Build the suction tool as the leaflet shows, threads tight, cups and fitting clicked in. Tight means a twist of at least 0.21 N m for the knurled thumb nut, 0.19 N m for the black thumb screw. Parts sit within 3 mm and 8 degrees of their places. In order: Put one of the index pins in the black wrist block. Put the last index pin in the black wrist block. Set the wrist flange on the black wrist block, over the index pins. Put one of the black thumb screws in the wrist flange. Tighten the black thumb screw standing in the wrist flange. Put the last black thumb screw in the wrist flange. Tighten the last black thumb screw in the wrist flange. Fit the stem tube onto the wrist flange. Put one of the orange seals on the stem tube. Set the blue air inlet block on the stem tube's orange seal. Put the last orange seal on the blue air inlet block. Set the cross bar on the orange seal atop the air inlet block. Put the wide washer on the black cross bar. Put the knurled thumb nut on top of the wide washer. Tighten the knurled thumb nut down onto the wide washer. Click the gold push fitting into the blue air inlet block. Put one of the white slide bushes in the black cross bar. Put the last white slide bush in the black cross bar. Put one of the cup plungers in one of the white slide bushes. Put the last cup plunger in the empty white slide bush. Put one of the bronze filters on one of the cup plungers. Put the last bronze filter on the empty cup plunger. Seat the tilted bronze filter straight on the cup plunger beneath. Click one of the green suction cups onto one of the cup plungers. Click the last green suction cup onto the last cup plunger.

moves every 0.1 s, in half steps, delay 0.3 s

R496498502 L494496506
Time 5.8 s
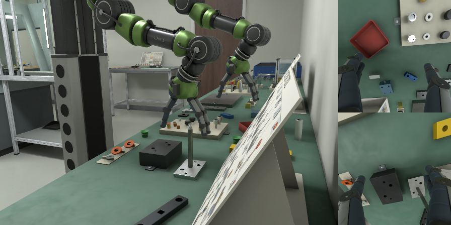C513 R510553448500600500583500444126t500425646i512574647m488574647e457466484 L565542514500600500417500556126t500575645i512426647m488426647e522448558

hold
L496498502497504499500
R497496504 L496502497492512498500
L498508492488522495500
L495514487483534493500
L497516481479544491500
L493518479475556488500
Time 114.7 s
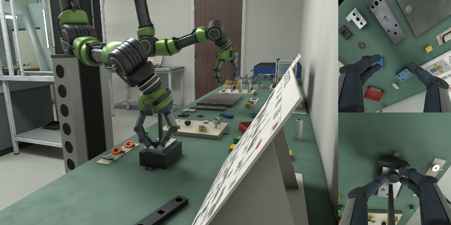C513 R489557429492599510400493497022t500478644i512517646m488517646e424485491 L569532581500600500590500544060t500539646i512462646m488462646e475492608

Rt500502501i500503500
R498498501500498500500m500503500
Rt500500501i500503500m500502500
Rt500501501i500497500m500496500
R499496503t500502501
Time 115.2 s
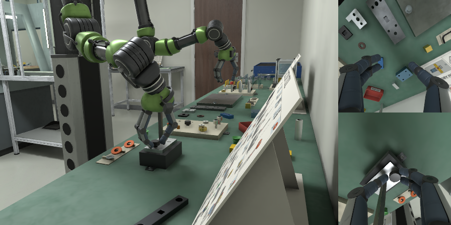C513 R489556429490599507411494454024t500478644i512519646m488520646e429482485 L569532581500600500590500544060t500539646i512462646m488462646e475492608

Rt500503501i500496501
R500496504500502500500t500500501i500501500m500499500
R499498503500510500500t500507497i500496498m500495498
R498498501500546500500t500515493i500489496m500489496
R497498499500586500500t500511495i500491497m500492497
R495496498498620501500t500510496i500491497m500493498
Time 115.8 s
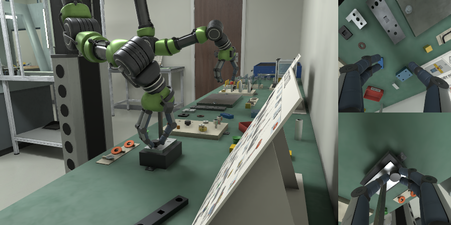C513 R490556429490599507412494454020t500481646i512518647m488517646e429482485 L569532581500600500590500544060t500539646i512462646m488462646e475492608

R495496498497638499500t500513495i500490496m500491497
R493498499497644499500t500516493i500488496m500490496
R495496498498640496500t500513495i500491497m500492497
R495496498498602496500t500505498i500497499m500498499
R497496499496552497500t500499500i500501500m500501500
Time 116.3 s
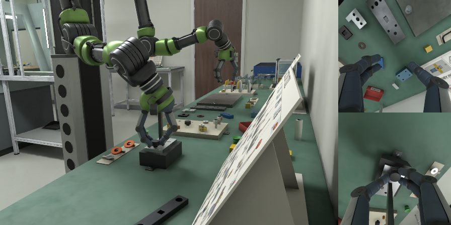C513 R490556429494599511400493507015t500483644i512516645m488514645e424486492 L569532581500600500590500545060t500539646i512462646m488462646e475492608

R497496499497480499500t500498500i500503500m500503500
R500498500498422501500t500497500i500504500m500504500
R503498501500380500500
R504500503502362499500
R505498502501354497500
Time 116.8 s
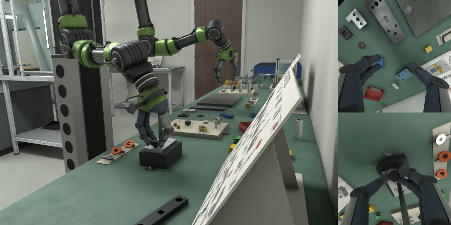C513 R489556429502599512421494561019t500480645i512517646m488515645e420489499 L569532581500600500590500544060t500539646i512462646m488462646e475492608

R504496503501360497500t500502501i500498501m500499501
R504494503501398497500t500503501i500497501m500498501
R502494504t500503501
Rt500501500i500499500m500501500
R499498503502500499500t500506498i500496499m500496499
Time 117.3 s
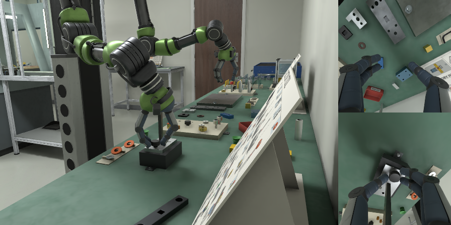C513 R489556429491599508403493478023t500478645i512519646m488518646e426484488 L569532581500600500590500544060t500539646i512462646m488462646e475492608

R498500501500542500500t500512495i500490496m500491497
R497500499500586500500t500515493i500487495m500487495
R496500500500622500500
R495498498499638498500t500514495i500488496m500488496
R496498500499642498500t500517493i500485495m500486495
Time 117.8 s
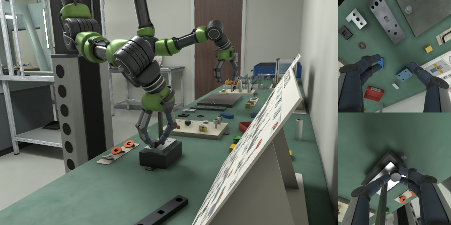C513 R490556429490599507409494459016t500483645i512517646m488516646e428482486 L569532581500600500590500544060t500539646i512462646m488462646e475492608

R496498500499638498500t500515494i500488496m500488496
R497498499496602497500t500506498i500496499m500496499
R498498501496556497500t500500499i500501500m500501500
R499498503497486499500t500498500i500503500m500503500
R499498503500426500500t500497500i500504500m500504500
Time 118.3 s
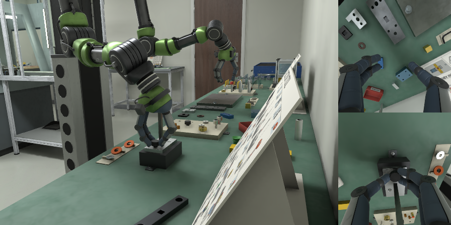C513 R490556429498599513410493544014t500483644i512515646m488514646e421488497 L569532581500600500590500545060t500539646i512462646m488462646e475492608

R501500502500384500500
R502500504502364499500m500502500
R504498503501356497500
R504496503501358497500t500498501i500497500m500498501
R501494502501392497500t500501500i500498499m500499500
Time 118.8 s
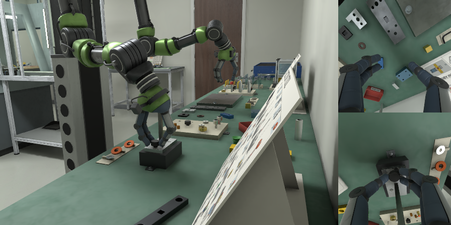C513 R489556429497599512407493537023t500479644i512519646m488518646e422488496 L569532581500600500590500544060t500539646i512462646m488462646e475492608

R501494502501436497500t500511496i500491497m500491497
Rt500501500i500498500m500498500
R499496503502498499500i500502501m500502501
R498496501500538500500t500508498i500493498m500493498
R497498499500582500500t500521491i500483493m500483493
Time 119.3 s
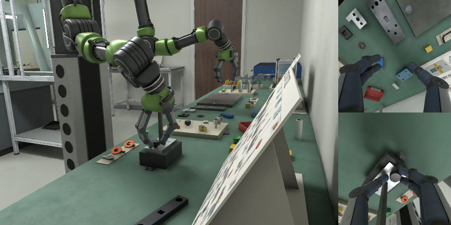C513 R490556429490599506410494457019t500481644i512517646m488517646e428482486 L569532581500600500590500544060t500539646i512462646m488462646e475492608

R496500500500618500500t500526486i500478490m500478490
R495498498499638498500t500519491i500485494m500485494
R493498499499644498500t500517493i500487495m500487495
R493498499499642498500t500514494i500489496m500489496
R496496500498606496500t500506498i500496499m500496499
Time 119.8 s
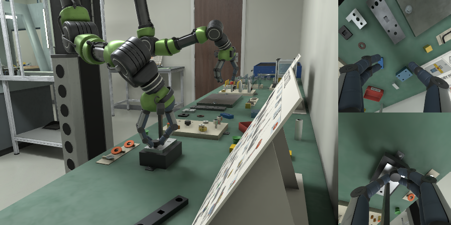C513 R490556429492599510401493486014t500483643i512515645m488514645e426484489 L569532581500600500590500545060t500539646i512462646m488462646e475492608

R496498502496558497500t500500499i500501500m500501500
R497498504497488499500t500499500i500502500m500502500
R499498503498428501500t500498500i500503500m500503500
R501500502500384500500
R501500502500364500500t500501499
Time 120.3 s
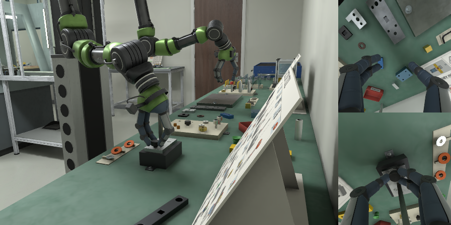C513 R490556429501599512420494560015t500482644i512515645m488514646e420489499 L569532581500600500590500545060t500539646i512462646m488462646e475492608

R504498503501356497500
R502496504501358497500t500497501i500499501m500499501
R502496504503392496500t500500501i500500501m500499500
R501496502t500510498i500492498m500492498
Rt500523491i500483493m500483493
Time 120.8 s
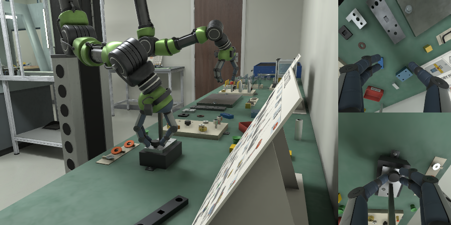C513 R489557429493599510400493500021t500479644i512518646m488517646e424486492 L569532581500600500590500544060t500539646i512462646m488462646e475492608

R500496500500498500500t500529485i500476489m500477489
R499496498500538500500t500523489i500479491m500482492
R499494498500582500500t500523489i500479491m500482492
R498494496500618500500
R498496496497636499500t500522490m500483493
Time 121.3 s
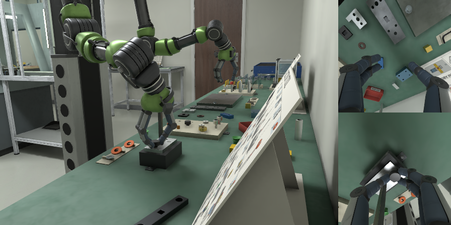C513 R489556429490599507411494455014t500483643i512516646m488512645e429482485 L569532581500600500590500544060t500539646i512462646m488462646e475492608

R495496496497644499500i500480492
R495494496496642497500t500518493i500484494m500487495
R496496497496608497500t500507497i500494498m500495498
R498496496496558497500t500500499i500501500m500501500
R499498498499488498500t500498500i500502500m500502500
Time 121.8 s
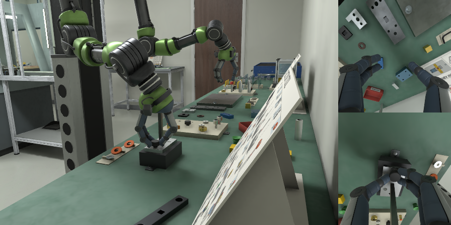C513 R490556429495599512403493524013t500483643i512515646m488512645e423487494 L569532581500600500590500545060t500539646i512462646m488462646e475492608

R500498500500426500500t500498500i500503500m500502500
R500498500500384500500
R501498502499362498500m500501499
R502498504501354497500
R501496506501356497500
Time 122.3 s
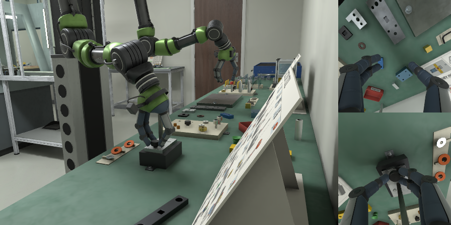C513 R490556429500599512415494553019t500480644i512517646m488515646e421488498 L569532581500600500590500544060t500539646i512462646m488462646e475492608

R501494506503392496500
R500494504503436496500t500501499
Rm500501500
Rt500502500
Ri500501499m500501500
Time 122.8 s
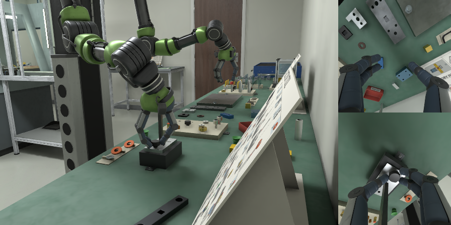C513 R489556429490599507407493465021t500479644i512519646m488516645e427483487 L569532581500600500590500544060t500539646i512462646m488462646e475492608

Rt500500501i500502500m500503501
Rt500495503i500498501m500500502
R500500500t500499501i500499500m500501501
Rt500510497i500490498m500492498
R500500500498502501500t500524490i500482493m500482493
R500498500498506501500t500500501i500501501m500499501
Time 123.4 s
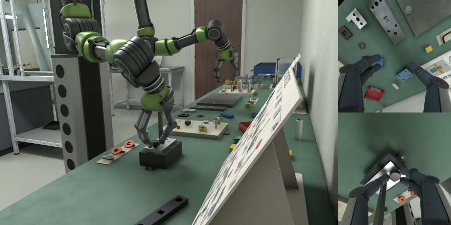C513 R489556429490599507412495454022t500479644i512520646m488518646e429482485 L569532581500600500590500544060t500539646i512462646m488462646e475492608

R497498499498540501500t500506498i500494498m500495499
R496498497500582500500t500516493i500485494m500487495
R496500497500618500500t500522489i500481492m500482492
R496500497500638500500t500520490i500484493m500484493
R495498498499644498500t500520491i500484494
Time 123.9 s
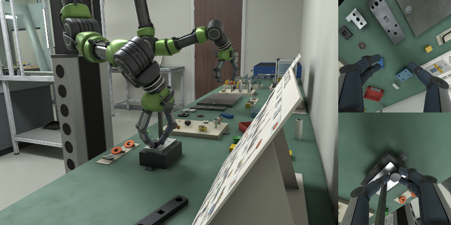C513 R490556429490599507409494458017t500482644i512517646m488516646e428482486 L569532581500600500590500544060t500539646i512462646m488462646e475492608

R495498498496642497500t500516493i500487495m500488495
R496498497496606497500t500506498i500495498m500495498
R497498499496558497500t500499500i500501500m500501500
R499500498499488498500t500498500i500502500m500502500
R500500500500426500500t500497500i500503500m500503500
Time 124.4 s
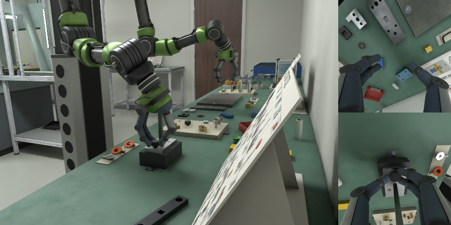C513 R490556429498599513410493542014t500483643i512515645m488514645e422488496 L569533581500600500590500545060t500539646i512462646m488462646e475492608

R500500500500384500500
R501498502500362500500
R504496503501356497500
R505494504503358496500t500496502i500499501m500499501
R502494504503394496500t500500501i500499500m500499500
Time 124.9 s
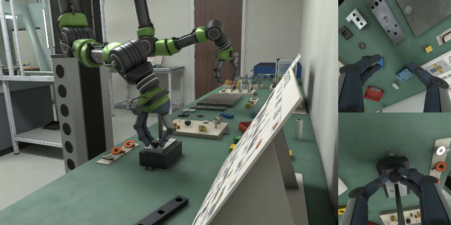C513 R489557429497599512407493537021t500479644i512518646m488517646e422487496 L569532581500600500590500544060t500539646i512462646m488462646e475492608

R502496504t500510497i500492498m500492498
R499498503t500524490i500482493m500482493
R499500503500496500500t500502501i500499501m500501501
R498498501500536500500t500506499i500495499m500494499
R498498501500582500500t500517493i500486495m500485494
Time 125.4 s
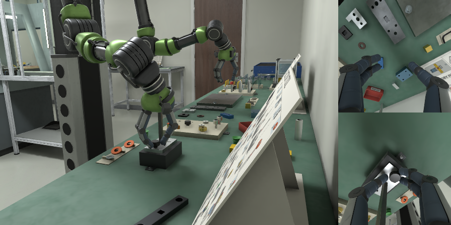C513 R490556429490599507410494458020t500479644i512517646m488516646e429482485 L569532581500600500590500544060t500539646i512462646m488462646e475492608

R497500499500618500500t500524488i500480491m500479490
R496500497499636498500t500520490i500484493m500482492
R495498498499642498500t500520491i500484493
R494498501496640497500t500516493i500487495m500485494
R496496500496608497500t500507498i500494498m500494498
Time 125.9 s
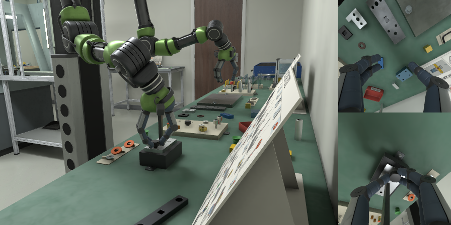C513 R490556429492599510401493486014t500483644i512514646m488514646e426484489 L569532581500600500590500544060t500539646i512462646m488462646e475492608

R497496499496562497500t500499500i500501500m500501500
R498496501499494498500t500499500i500502500m500502500
R501498502500432500500t500498500i500503500m500503500
R501498502500386500500t500498500i500503500m500503500
R502500504500364500500
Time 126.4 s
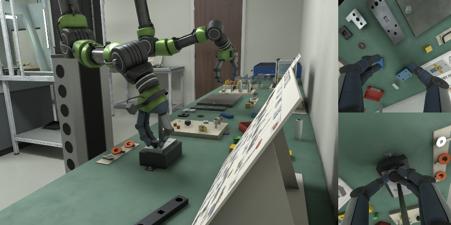C513 R489556429502599512422494562016t500481644i512514646m488515646e420489499 L569532581500600500590500544060t500539646i512462646m488462646e475492608

R504498503501356497500t500500499
R503496505501356497500t500498501i500500501m500499501
R502494504503388496500t500503500i500498500m500497500
Rt500514496i500489497m500488496
Rt500526488i500480492m500479491
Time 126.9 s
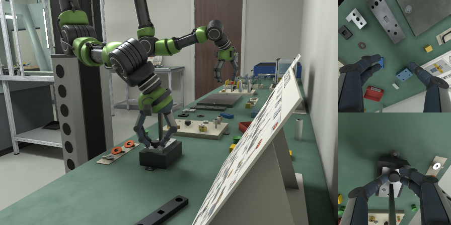C513 R489557429493599510400493502023t500478644i512518646m488518646e424486492 L569532581500600500590500544060t500539646i512462646m488462646e475492608

R498498501500494500500t500527486i500477490m500478490
R499498498500534500500t500521490i500481492m500484493
R499498498500578500500t500516493i500485494m500488495
R496498497500616500500t500514495i500487495m500489496
R496498497497636499500t500515494i500486495
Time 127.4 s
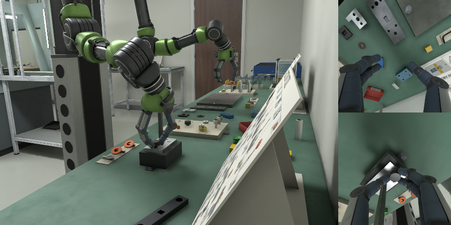C513 R489557429490599507411494455014t500483643i512515646m488513645e429482485 L569532581500600500590500544060t500539646i512462646m488462646e475492608

R496500497497642499500t500518493i500485494m500487495
R496500497496640497500
R496500497498610496500t500508497i500494498m500494498
Rt500499500i500501500m500501500
R497498499499500498500t500498500i500502500m500502500
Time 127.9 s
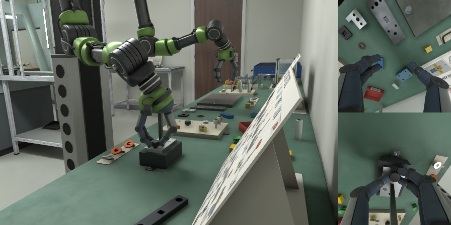C513 R490556429495599512403493522014t500482644i512514646m488513645e423487494 L569532581500600500590500545060t500539646i512462646m488462646e475492608

R500498500498436501500t500497500i500503500m500503500
R501498502500390500500
R501498502500366500500
R504496503501356497500
R504496503501354497500
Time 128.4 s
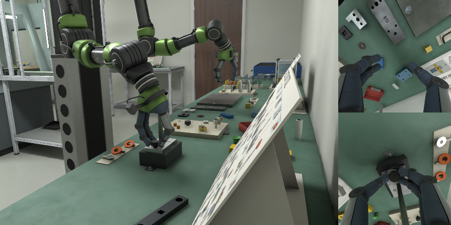C513 R489556429500599512416494554019t500480644i512517646m488516646e421488498 L569532581500600500590500544060t500539646i512462646m488462646e475492608

R504494503503384496500
R502494504503428496500
Ri500503500m500504500
Rt500501500
Ri500502500
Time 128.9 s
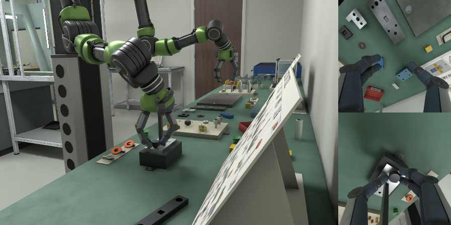C513 R489557429490599507406493467022t500478644i512518646m488517646e428483487 L569532581500600500590500544060t500539646i512462646m488462646e475492608

Rt500499501i500502500m500502500
Rt500497502i500500501m500500501
Rt500506502i500491501m500491501
R497500499t500502500i500498500m500498500
Rt500501500i500499500m500499500
R498498501498504501500t500503499i500497499m500497499
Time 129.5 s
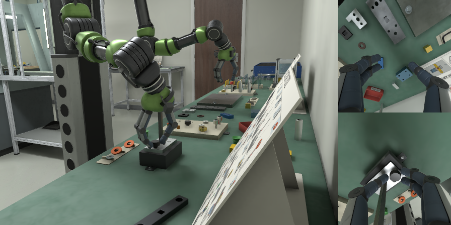C513 R490556429490599507412495454026t500478645i512521646m488521646e429481485 L569532581500600500590500544060t500539646i512462646m488462646e475492608

R498498501498534501500t500516494i500487496m500487496
R498498501498574501500t500528487i500478491m500478491
R497498499500612500500t500531482i500475488m500475488
R496498497499634498500t500530483
R495498498499642498500i500477489
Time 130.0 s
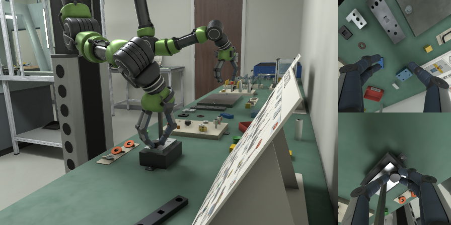C513 R490556429490599507410494457016t500482645i512515646m488516646e429482485 L569532581500600500590500544060t500539646i512462646m488462646e475492608

R495496498499642498500
R495496498498616496500
R497496499496574497500
hold
hold
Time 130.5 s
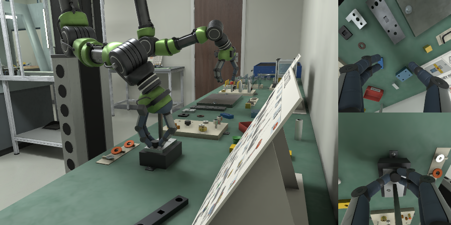C513 R490556429498599513408493539013t500484644i512514646m488514646e422487496 L569532581500600500590500545060t500539646i512462646m488462646e475492608

hold
hold
Rt500528485i500478490m500477489
Rt500514494i500489496m500488496
R499496498500498500500t500499500i500500501m500500501
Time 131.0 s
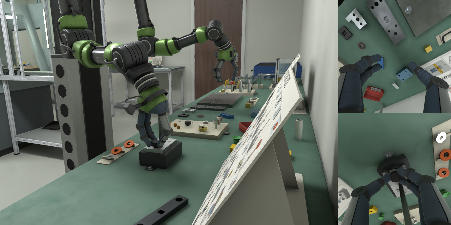C513 R490556428502599511425494566013t500484644i512514646m488514646e420489500 L569532581500600500590500544060t500539646i512462646m488462646e475492608

Rt500498500i500501500m500501500
R499496498500490500500t500498500i500502500m500502500
R498498501500454500500t500497500i500503499m500503499
R499500503500414500500t500499500i500502499m500501499
R499500503500380500500t500498500i500503499m500503499
R502500504502362499500t500499500i500503500
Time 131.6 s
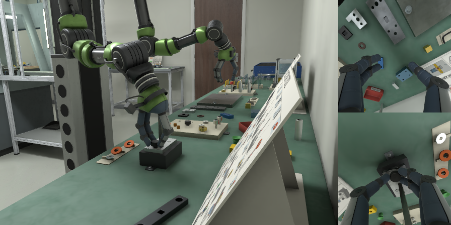C513 R490556428502599511423494564019t500481644i512517646m488518647e420489499 L569532581500600500590500544060t500539646i512462646m488462646e475492608

R502498504501354497500
R502496504503360496500t500498501i500498501m500497501
R501496502503398496500
Rt500507498i500495499m500495499
R499496503t500520492i500486495m500487495
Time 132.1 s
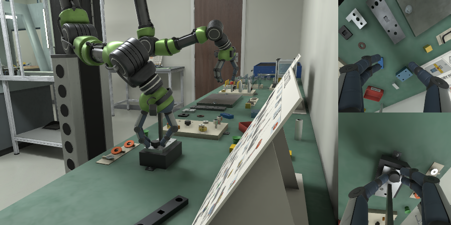C513 R489557429492599509401493487025t500479644i512520646m488521646e425485491 L569532581500600500590500544060t500539646i512462646m488462646e475492608

R499496503500500500500t500502500i500498500m500497500
R498496501500542500500t500500501
R496496500500586500500t500512496i500491497m500490497
R495498498500622500500t500525488i500481492m500480491
R495500498498638501500t500529483i500478489m500477488
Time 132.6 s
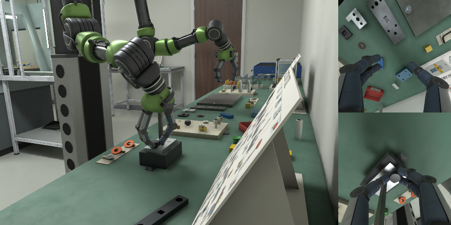C513 R490557429490599507411494455016t500482644i512515645m488516646e429482485 L569532581500600500590500544060t500539646i512462646m488462646e475492608

R496498497497644499500t500529484i500480490m500479489
R496498497496640497500t500529484i500479490m500478489
R496496497495604496500
Rm500477489
hold
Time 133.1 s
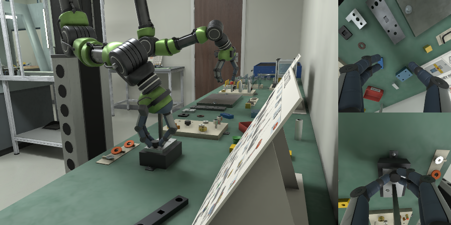C513 R489557428497599512407492535013t500483643i512513645m488514645e423487494 L569533581500600500590500545060t500539646i512462646m488462646e475492608

hold
R500496500500504500500
hold
hold
hold
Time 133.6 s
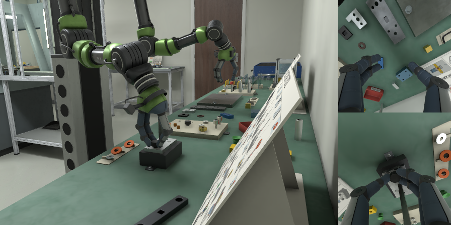C513 R489557428502599511425495565013t500483643i512512645m488515646e420489500 L569532581500600500590500544060t500539646i512462646m488462646e475492608

Rt500522490i500484494m500481492
Rt500508497i500495498m500493498
R498496501500498500500t500499500i500501500m500501500
R498496501500492500500t500498500i500502500m500502500
R498496501500456500500t500497500i500502500m500502500
R499498503500414500500t500500499i500499499m500499499
R501498502500380500500t500499499i500501499m500501499
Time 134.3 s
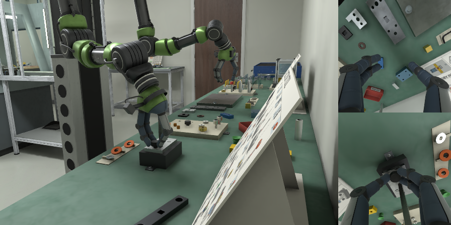C513 R489556428502599512425494565017t500482644i512514646m488517646e420489499 L569532581500600500590500544060t500539646i512462646m488462646e475492608

R502500504502362499500t500499500
R504498503501354497500
R504498503503360496500t500495502i500499502m500498501
R502496504503398496500i500499502
R502496504501442497500m500497501
